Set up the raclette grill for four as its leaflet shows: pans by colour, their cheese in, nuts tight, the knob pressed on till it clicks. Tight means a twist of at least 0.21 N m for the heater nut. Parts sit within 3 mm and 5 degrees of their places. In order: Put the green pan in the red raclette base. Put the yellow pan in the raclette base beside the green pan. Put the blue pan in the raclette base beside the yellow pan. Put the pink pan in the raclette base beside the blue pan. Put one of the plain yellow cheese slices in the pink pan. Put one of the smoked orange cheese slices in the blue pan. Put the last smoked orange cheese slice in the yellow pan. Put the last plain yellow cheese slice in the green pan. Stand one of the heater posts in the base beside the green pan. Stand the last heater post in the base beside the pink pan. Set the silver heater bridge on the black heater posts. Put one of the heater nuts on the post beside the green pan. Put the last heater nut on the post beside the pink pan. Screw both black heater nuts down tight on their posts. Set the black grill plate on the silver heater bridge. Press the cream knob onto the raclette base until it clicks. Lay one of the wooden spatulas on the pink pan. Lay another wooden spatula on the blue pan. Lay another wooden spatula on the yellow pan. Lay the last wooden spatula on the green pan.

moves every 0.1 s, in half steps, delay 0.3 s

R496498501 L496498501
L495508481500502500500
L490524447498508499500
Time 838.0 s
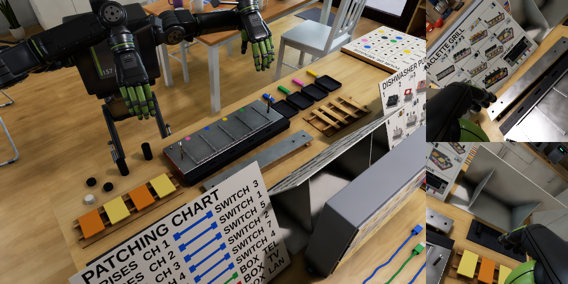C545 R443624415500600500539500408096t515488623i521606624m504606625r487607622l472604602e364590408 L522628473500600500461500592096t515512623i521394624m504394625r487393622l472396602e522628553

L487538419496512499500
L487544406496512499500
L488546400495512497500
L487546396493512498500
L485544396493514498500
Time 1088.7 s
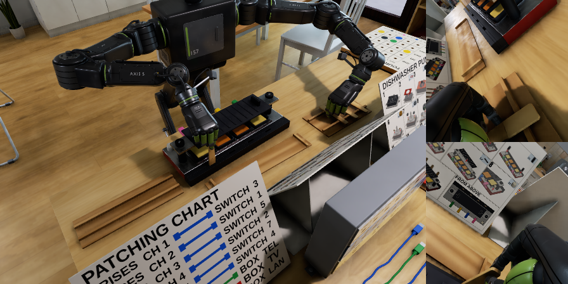C545 R487660406506599488557487419000t515537623i516552626m507545563r490543556l478541551e392609433 L601686469500600500583500555010t515471624i515435626m506457574r490460567l479461560e601627549

Rt501509497i502490496 L499494502t501492498i501508498r500500497l501500497
Rt500503499i500497499 L499478502m500500497r500500497l501500497
Rt500499500i500501500 L491460498498500499500m500500497r500500497l500500497
R496496501t500497500i499503500 L467448486490500494500m500500497r500500497
R496492501t500495500i499505500 L441446474482498488500e503476520
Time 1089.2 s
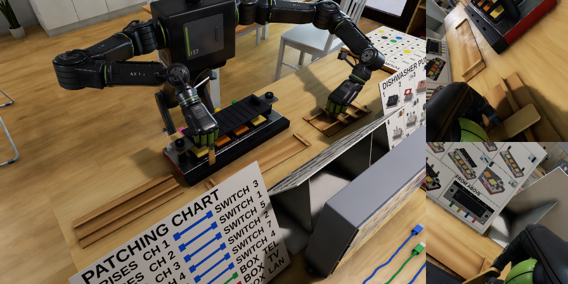C545 R487660406506599488557487419000t515537623i517552626m507545563r490543556l478541551e392609433 L601685469500600501583500555009t515471624i516437625m507457571r490460563l479461557e601627549

R498476501t500493500i499509499m500500502r500498503l500499501 L418452466476498481500m500500497r500499498l500499498
R500460500t500494501m500499507r500497504l500498505 L407458461472500481500
R510440499505500503500t500499501i499505500m500499505r500499505l500499504 L402460458470500479500
R523426502510498508500t500501501i499503501m500498505r500499503l501499506e534456495 L405460455470498479500m500499498r500499498l500499499
R545416507518498512500t500501500m500499504r500500502e564440491 L405460453470498479500e499478473
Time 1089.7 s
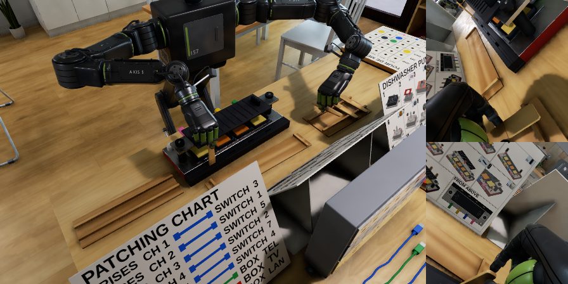C545 R487657406506599488557487419006t515531624i516559625m507545564r490542558l478541551e392608433 L588673462511598486583499556009t515471624i516437625m507457567r490460559l479461553e601622553

R560414509523498515500t500499500i500501500r500500502l501499504 L403462453470498479500e496476460
R569412509525498516500r500500502l500500502 L403462455470500481500e492480448
R570410508525498516500t500498500i500502500m500501502r500500502 L401462456470500481500e490484439
R569410511525498516500r500500502 L401462456468498480500
R561418511523498515500t500498500r500500502 L401464456468498480500
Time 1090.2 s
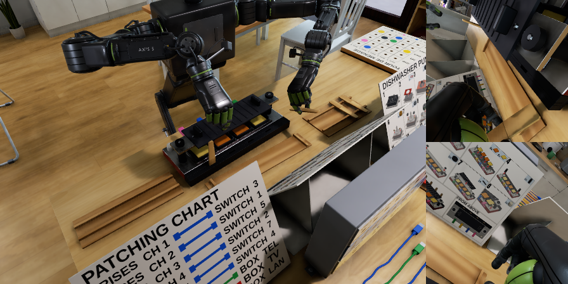C545 R497637407496600503559505419008t515530624i515564626m507542572r490541563l479539559e405596432 L563663448530587461582498558009t515471624i516437625m507456564r490459558l478459552e601617548

R550434508520498511500 L403462453470498479500
R534454503513498509500 L404460451470498479500
R515476502505500505500r500500501 L402462450468498480500
R501490502 L402466450467500478500e435506397
L402466451469500477500e426500402
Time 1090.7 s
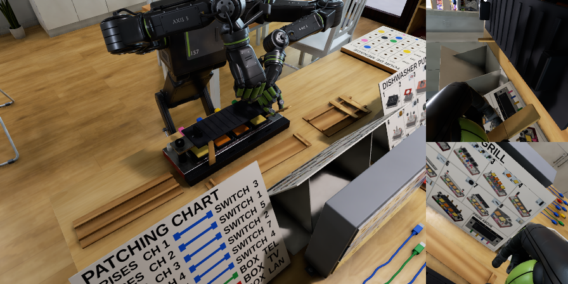C545 R513617410483596524558529424012t515527625i515566626m507543574r490540565l478539559e433585434 L537652434545566440581498559009t515471624i516437625m507456564r490459557l478459552e595615527

R496498501499500498500 L408468456472498479500e421500411
L427474466475498484500e431500434
L450480476482500488500
L477486490
hold
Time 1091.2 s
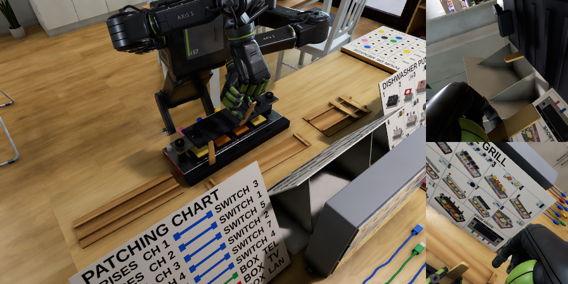C545 R514615410482595525558531425012t515527624i515566626m507543574r490540566l478539559e438583435 L512643420556538426580499560009t515471624i516437625m507456564r490458557l478459552e577616500

L503498503498500501500
hold
hold
hold
hold
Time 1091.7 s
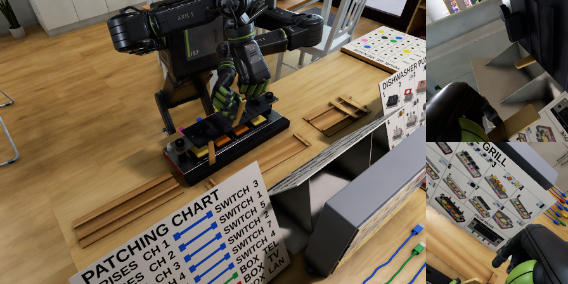C545 R514615410482595525558531425012t515527624i515566626m507543574r490540566l478539559e438584435 L508640418558531424580500561009t515471624i516437625m507456564r490459557l478459552e570616494

hold
L501498504
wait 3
R496520509502494499500 L501498502
R491540515504488499500t500501500i500499500e479516485
R489542513504490499500
R490534511
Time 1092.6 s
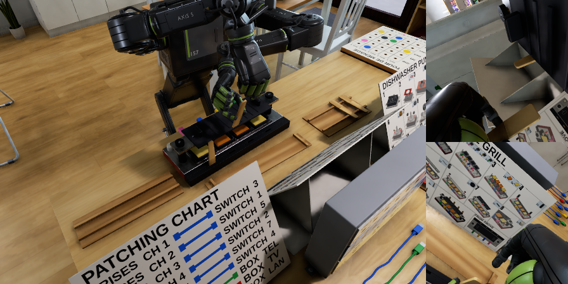C545 R514615410482595525558531425012t515527624i515566626m507543574r490540566l478539559e438584435 L508641418558531424580500561009t515471624i516437625m507456564r490458557l478459552e570616495

R492530510t500501500
R494524510
R496514509
R499504504
hold
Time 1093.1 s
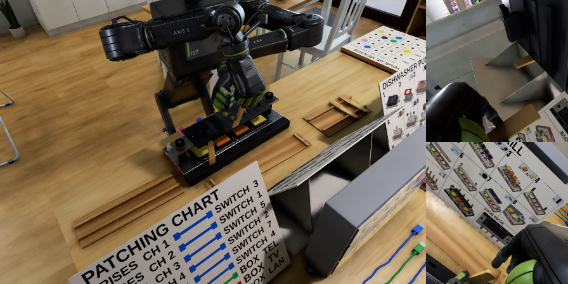C545 R512626413481595526562532429011t515528624i515565626m507543574r490540566l478539559e432588432 L508641418558531424580500561009t515471624i516437625m507456564r490458557l478459552e570616495

Rt500505500i500493500
hold
Rt500505500i501493500
Rt500505500i501493500
Rt500505500i501493500
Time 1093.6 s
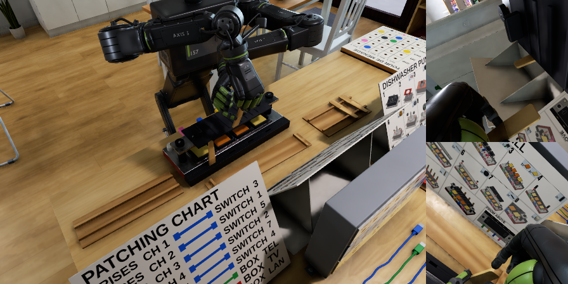C545 R511627413481595526562532429006t515531625i515562626m507543574r490540566l478539559e431589432 L508641418558531424580500561009t515471624i516437625m507456564r490458557l478459552e570616495

Rt500505500i501493499
Ri501496499
Rt500506498i501493498r500500499
Rt501511496i502489496m500500497r500500497l501500498
Rt501514494i502486494
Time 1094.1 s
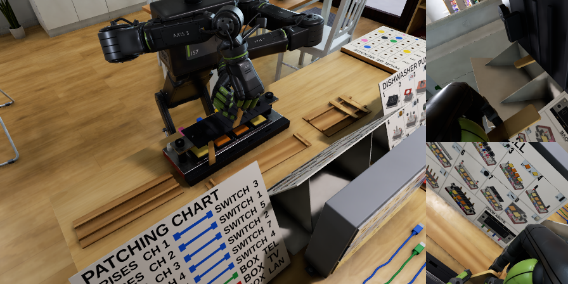C545 R511627413481595526562532429000t515536625i516553626m507543574r490540566l478539559e431589432 L508641418558531424580500561009t515471624i516437625m507456564r490458557l478459552e570616495

Ri502486495m500500497r500500497l501501497
Rm500500497r500500497 Lt500495499i501506498r500499500
Rm500500497r500500497l500500498 Lt500498500i500502500r500499500
Rt502513496m500500497r500500497l500500498 Lt500501500i500499500r500501500
Lt500503500i500497500r500501500
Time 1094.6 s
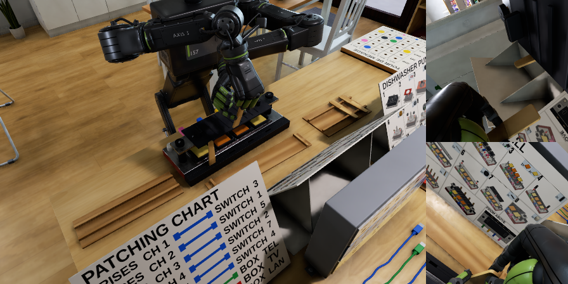C545 R511627413481595526562532429000t515538624i516553626m507543570r490540563l479540557e431589432 L508640418558531424580500561009t515471624i516437625m507456564r490458557l478459552e570616495

Rm500500497r500501497l500501498 L503498503t500505500i500495500
Lt500509500i500490500m500501504r500500503l500501503
Ri502489495m500500497r500501498l500501498 Lt500506500i500493500m500500506r500500504
L499498502m500500506r500501503
Rt502515495m500501498r499501498l500501498 Lm500500506r500500502l500500502
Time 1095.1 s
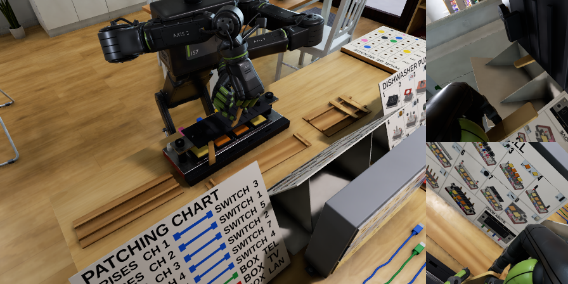C545 R511627413481595526562532429000t515536624i517551625m507544566r490541559l479540553e431589432 L508641418558531424580500561016t515475624i515432626m507456564r491459558l478459552e571616495

Lr500500502
Ll500500502
L499496504r499500502
L495494512r499500502l501500502
L479486530r500500502
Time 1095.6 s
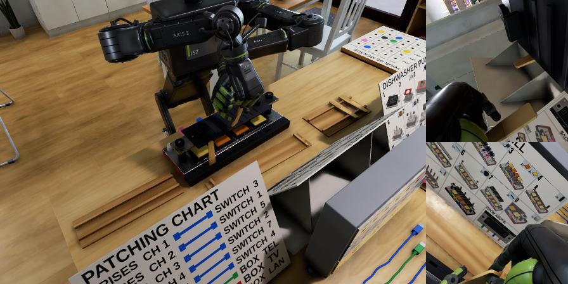C545 R511627413481595526562532429000t515538624i516553626m507545563r490542556l478542551e431589432 L508641418558531424580500561023t515480624i516427626m507457574r491459562l478460556e571616495

L472480549r500500502
L497488559507500504500l500500501
R498502501502500499500 L534502557515500510500r500501501
R495532489512506497500 L570516552521500515500
R489564474519514495500 L593524546525502518500e586508591
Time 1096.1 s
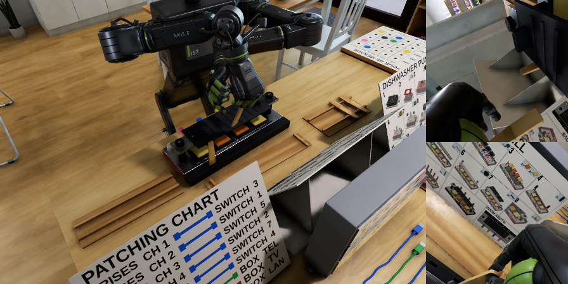C545 R511627413481595526562532429000t515538624i516553626m507545563r490542556l478542551e431589432 L504638425557532424580500560023t515480624i516427626m507457574r490459565l479460558e569614494

R480582464523516494500 L603528543527502518500e587500609
R473584462525516493500 L603526543525500518500
R476582471521512494500 L599528544526500520500
R483574482513510494500e485542490 L599530544528500519500
R490546492505506497500t503513495r500501500e492522494 L599530544527502518500
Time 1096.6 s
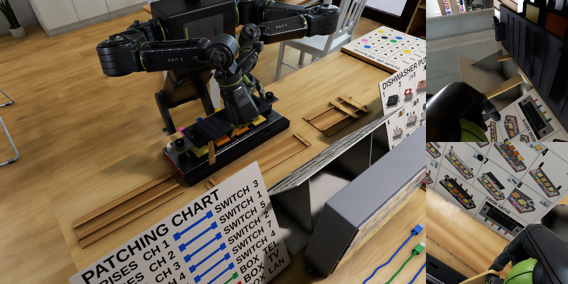C545 R508641407487590541557541429000t514538624i516553626m507545563r490542556l478542551e428597428 L525645438550555433581499559023t515480624i516427626m507457574r490460566l478460559e588615513

R496514499502502499500e501508498 L597530545525502518500
Re502498501 L599532544526500520500
L598534542528500519500
L599532538527502518500
L599530536527502518500
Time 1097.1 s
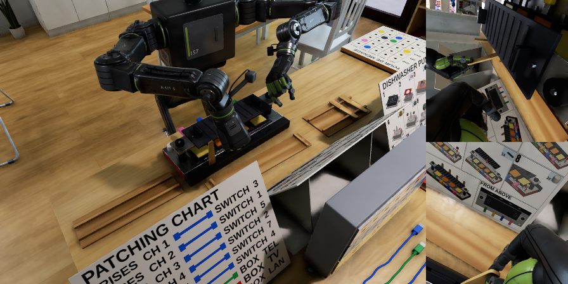C545 R506654404493586550554546429000t515538624i516553626m507545563r490543556l478542551e424606426 L552654451538577449581499558023t515480624i516427626m507457574r490460566l478460559e600616545

L597528536527502518500
L595526537525502518500
L595528537525502518500
L597528536527500518500
L593530537527500518500e502504477
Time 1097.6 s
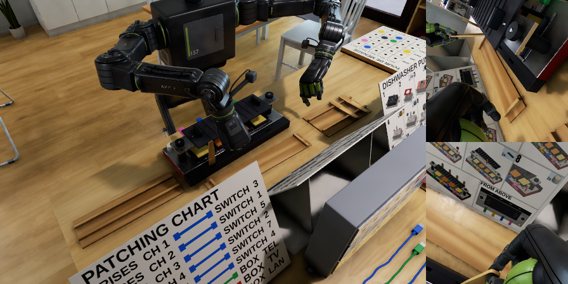C545 R506654404493586550554546429000t515538624i516553626m507545563r490543556l478542551e425606426 L578664461522593470582499557023t515480624i516427626m507457574r490460566l478460559e601619561

L591532538527502518500e501504467
L586532535525502516500e501504456
L572528530520500513500
L542514518512500505500
Rt504512496 L512504507
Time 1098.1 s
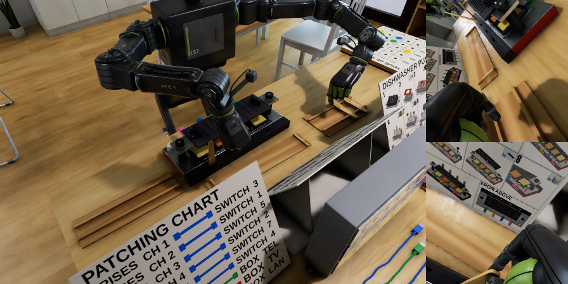C545 R506654404493586550554546429000t515538624i516553626m507545563r490543556l478542551e425605426 L604673472505600493583500556023t515480624i516427626m507457574r490460566l478460559e601622558

hold
hold
hold
hold
R498500501 L496496499
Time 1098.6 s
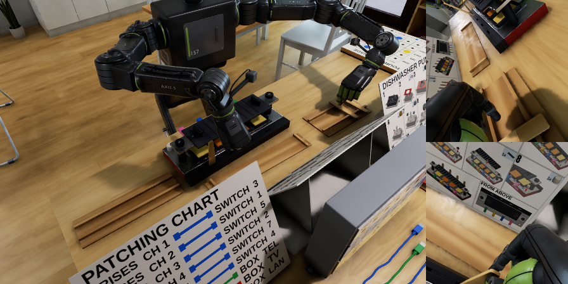C545 R506654404493586550554546429000t515538624i516553626m507545563r490543556l478542551e424606426 L612676476500600500583500556023t515480624i516427626m507457574r490460566l478460559e601623553

R498500499
L496496499
R496498501
hold
hold
R499506502496506499500 L500524500
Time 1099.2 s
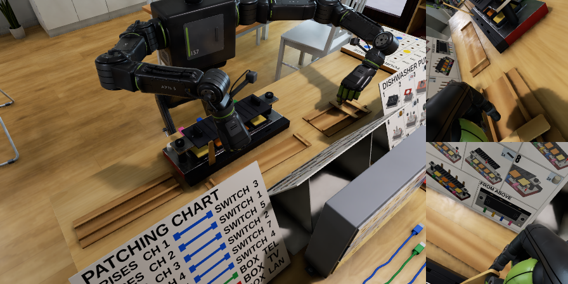C545 R506654403493586550554546429000t515538624i516553626m507545563r490543556l478542551e425606426 L612676476501600500583499556023t515480624i516427626m507457574r490460566l478460559e601623553

R499514504493510498500 L502548501501500502500
R497514503495506497500 L503548503
R493510504497502497500 L503530503
R486502510490500492500 L501514502
R477496516482500486500
R473490522476500481500
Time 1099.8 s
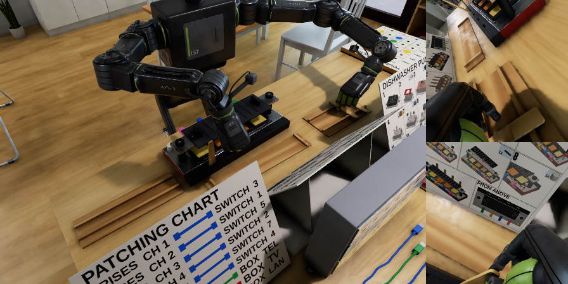C545 R506656404496588548551543426000t515538624i516553626m507545563r490543556l478542551e423606426 L612684476499600501583500556023t515480624i516427626m507457574r490460566l478460559e601626551

R473490524475500482500
R476490525476500481500
R478492527477500483500
R487496530473500491500
R497502534470498498500
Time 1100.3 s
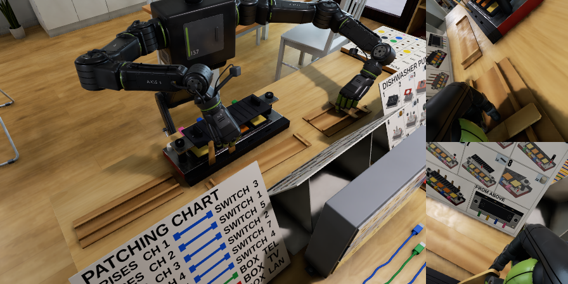C545 R502656407507594532555523420000t516538624i516553626m507545563r490543556l478542551e409607428 L613686476500600500583500556023t515480624i516427626m507457574r490460566l478460559e601627551

R500504525480498501500
hold
hold
hold
R502498508493498504500 Li499501500
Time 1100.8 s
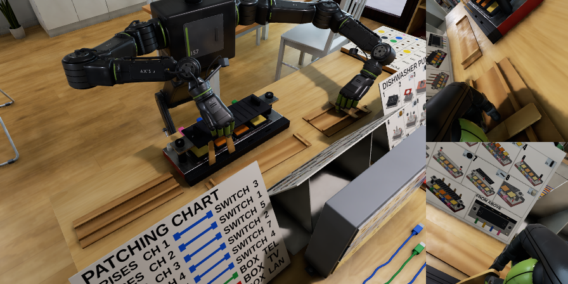C545 R499656414514599510557500418000t516538624i516553626m507545563r490543556l478542551e401607430 L613686476500600500583500556023t515480624i516427626m507457574r490460566l478460559e601627551

R508500514486498510500 Lt500495499i500505499r500500499
R511502518483496513500e536478495 Lt500496500i500504500r500499500
R510504516483496513500 Lt500496500i500504500r500500499
R509508518484498510500 Li500503500r500500501
R507510519488500509500 Lt500494500i500505500
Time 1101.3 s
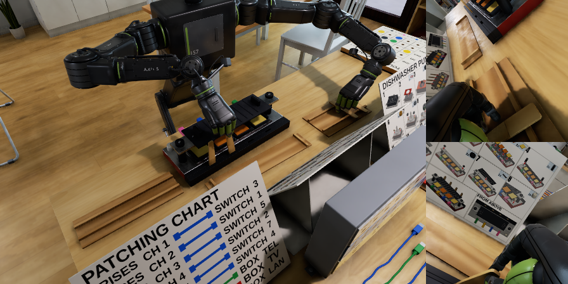C545 R500657415510599505558498419000t516538624i516553626m507545563r490543556l478542551e404606429 L613686476500600500583500556022t515479624i515428625m507457574r490460566l478460559e601627551

R506510513491500506500t502513496i502487496 Lt500496500i500505500
R504508507 Lt500496500i500504500
Lt500497500i500504500
R496500501 Lt500501500i500501500
Lt500496499i500505499m499500499r500500498
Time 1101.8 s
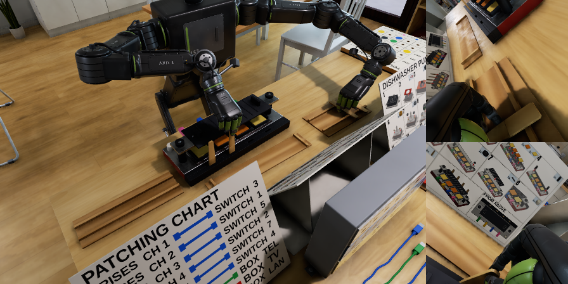C545 R503659419501600492560493420000t516538624i516553626m507545563r490543556l478542551e412602428 L613686476500600500583500556011t515472624i515435625m507457574r490460566l478460559e601627551

Lt501493498i501507498m500500497r500500497l500500497
Lr500500497l501500497
Lt500492498i501507498m500500497r500500497
Rt501507498i501494498 L496486501m500500497r500500497l501499498
Rt501500500i500501500 L496466501m500500497r500500497l500500498
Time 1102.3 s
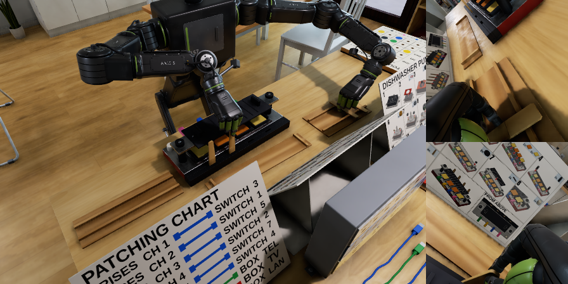C545 R503660419501600492560493420000t516537624i516552626m507545563r490543556l478542551e413603428 L613686476500600500583500556010t515471624i515437625m506456573r490460565l478460558e601627551

R496498501t500498500i500502500 L479452491495500495500t501493499m500500497r500500497l500500498
R496494501t500496500i499505501 L448450477487498491500m500500497l500500498
R496482501t500493499i499512500m500499503r500499502l500499501 L423452467480498487500e503480534
R498462501t500494499i498515499m500499506r500497503l501497503 L409456462475500482500m500499498r500499498l500499498e502480531
R503440497503500503500t500496500i499509499m500499507r500498506l501498505 L401460462474500480500
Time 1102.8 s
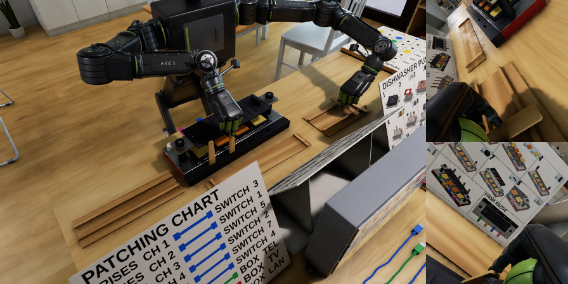C545 R503660419500600492560493420000t516535625i517552626m507545563r490543556l478542551e413603428 L611680475501600499583500556009t515471624i515437625m507456568r490460560l479460554e601625553

R513420493510500508500t499501500i499503499m500500503r500500504 L399462461473498482500
R522408482517500510500t500501500i500501500m499500502r500500503l500500502 L402464460473498482500m500500499r499498499
R530400473524500512500t500501500i500499500m499500502r500500502l500500502 L401468456473500482500
R531394469529500515500t500499500i500502500r500500502e568454513 L402468451473500482500e500484469
R531392469529500517500i500501500m500500502r500500502 L405466447473498482500
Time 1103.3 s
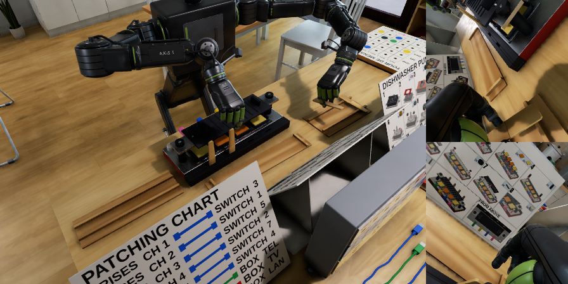C545 R504648418498600495560498420010t515528624i515564625m507543569r490541561l479539555e414597429 L589669464517596478582499557010t515471624i515437625m507455565r490459558l478459552e601621560

R524402475524500514500t500498500i500502500m500500502r500500502l500500502 L405466447472498481500
R518424481519500509500m500500502r500500502 L401468448472500481500
R509452487512500505500m500500502 L400466450473500482500
R501480496505500503500l501500501 L397462449473498482500
Rm500501501 L399462448472498481500
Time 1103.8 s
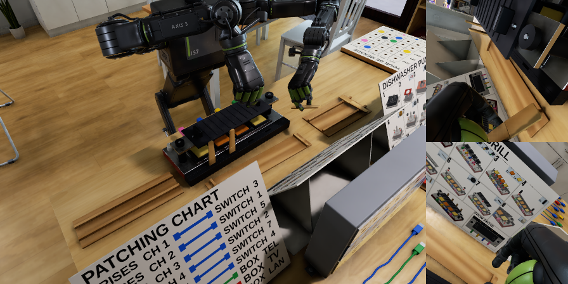C545 R512621411484597520558525423011t515528624i515566625m506543572r490540564l478539558e432586433 L564660449533583456581498558010t515471624i515437625m507455564r490458557l478459552e601617551

L399464446472498481500e461504390
L401466448472498481500e450500391
R498498501 L404464451472498481500
L405464455472498481500
L403464455472500481500
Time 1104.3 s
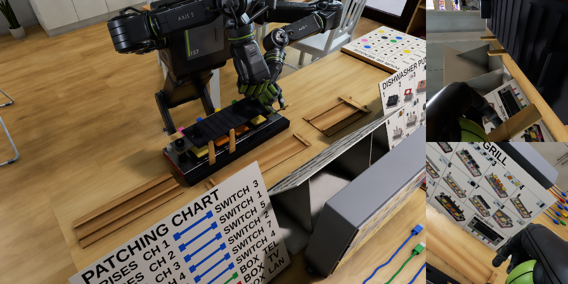C545 R514615410481595525558531425013t515527624i515567625m506544574r490541566l479539559e438584435 L538651434547563438581499559010t515471624i515437625m507455564r490458557l478459552e594617525

L413472461475500482500
L434480470480500487500e442500445
L460486482488500493500e460496467
L486492493
L499498502
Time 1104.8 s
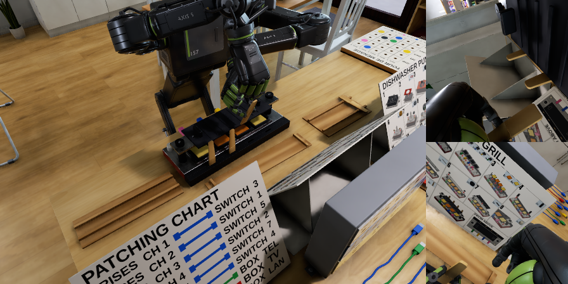C545 R514615410481595525558531424013t515527624i515567625m506544574r490541566l479539559e438584435 L513641421556537426580499560010t515471624i515437625m507455564r490458557l478459552e576618499

hold
hold
hold
hold
R499498504 L503500503
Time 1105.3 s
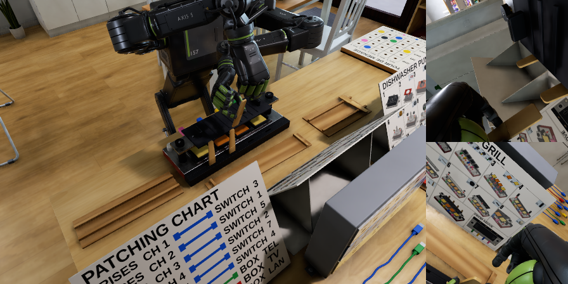C545 R514615410481595525558531424013t515527624i515567625m506544574r490541566l479539559e438584435 L508639418557532424580500561010t515471624i515437625m507455564r490458557l478459552e570617494

hold
R501496504
R501496504
hold
R499502504
R496520509499496498500t500505499i500495499m500500499l500500499
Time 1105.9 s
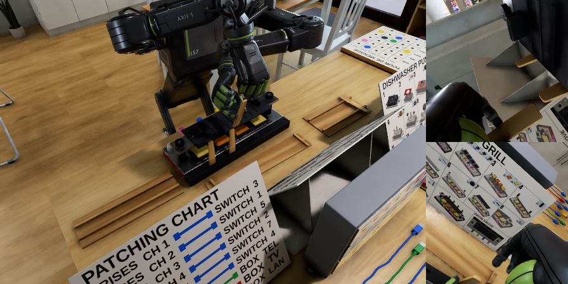C545 R514615410481595525558531424013t515527624i515567625m506544574r490541566l479539559e438584435 L508640418557532424580500560010t515471624i515437625m507455564r490458557l478459552e571617495

R495538514501490498500t500499500i499500500m500500501l500500501
R493542514t500504499i500496499m500499500l500500499e480518489
R493536512500496500500t500498501i500502501m500500501l500500501
R495530514t500503500i500497500m500500499l500500499
R497526513t501507498i501493498m500500497r500500497l500500498
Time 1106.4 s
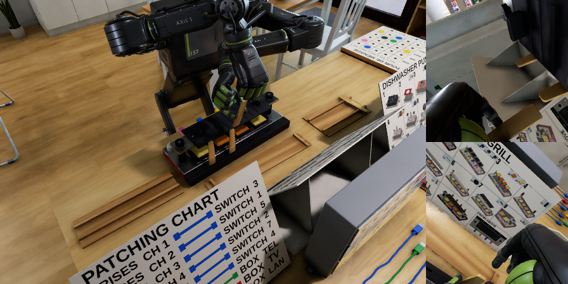C545 R513619411481595525560531427009t515530624i515565625m506544574r490541566l479539559e435587433 L508640418557532424580500560010t515471624i515437625m507455564r490458557l478459552e571617495

R498514509t500499500i500499500m500500501r500500501l501500500
Rt500497501i500503501m500500501l500500501
Rr500500502
Rt500503500i500496500
Rt500505500
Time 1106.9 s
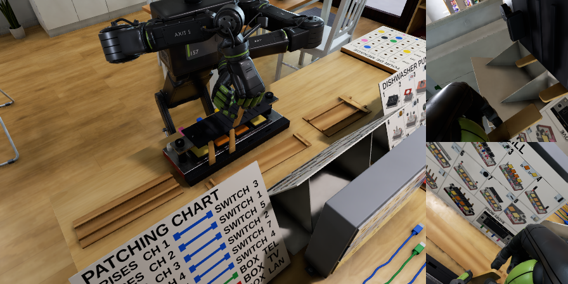C545 R512627414481595524562531428003t516533623i516560624m506543572r490541564l479539558e432589431 L508640418557532424580500560010t515471624i515437625m507455564r490458557l478459552e571617495

R501498504t500505500i500494500
Rt500504500i501495500
R501498502t500504500i501495500
R501498502t500504500i501495500
Rt499504500i500495500
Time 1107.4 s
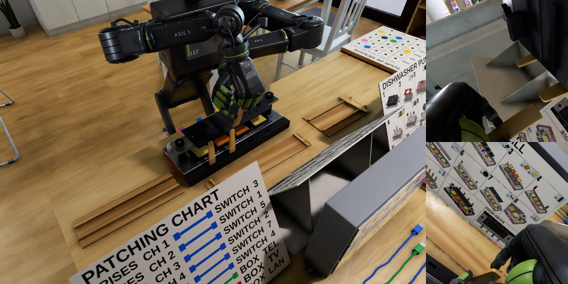C545 R512627414481595524562531428003t515533624i516560625m506543574r490541566l478539560e432589431 L508640418557532424580500560010t515471624i515437625m507455564r490458557l478459552e571617495

Rt500501500
Rt501504498i501494497r500500499
Rt501510496i502490495m500500497r500500497l501500497
Rt501514495i502489495
Rm500500497r500500497
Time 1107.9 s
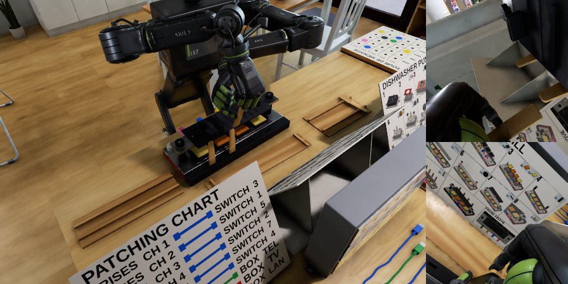C545 R512627414481595524562531428000t515537625i516555626m506543574r490541566l478539560e432589431 L508640418557532424580500560010t515471624i515437625m507455564r490458557l478459552e571617495

Rt501512496m500500497r500500497l501501497
Rt501511496i502488495m500500497
Rm500500497r500500497
Rm500500497r500500497l500500498 Lt500494499i501505499
Lt500498500i500502500
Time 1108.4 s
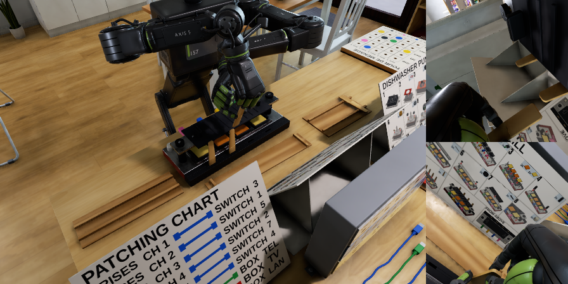C545 R512627414481595524562531428000t515539624i516554625m506543570r490540562l479539556e432589431 L508640418557532424580500561010t515471624i515437625m507455564r490458557l478459552e571617495

Rm500500497r500501497l500500498 L501496504t500501500i500499500
Lt500503500i500497500
Lt500505500i500495500
Rm500501498r499501499l500501499 Lt500509500i500491500m500499503r500501504l500501503
Lt500506500m500499504
